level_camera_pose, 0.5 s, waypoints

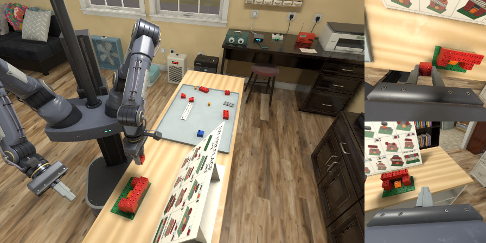R -371 637 340, 74 53 -41, -49 0 -87, 0. L -171 652 516, 0 100 1, -25 1 -97, 31. Base. Camera 765, 0 66 75, 100 0 0
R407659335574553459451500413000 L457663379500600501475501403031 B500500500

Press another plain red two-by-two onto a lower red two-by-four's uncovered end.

R407659335574553459451500413001 L453670363500600500468500405000
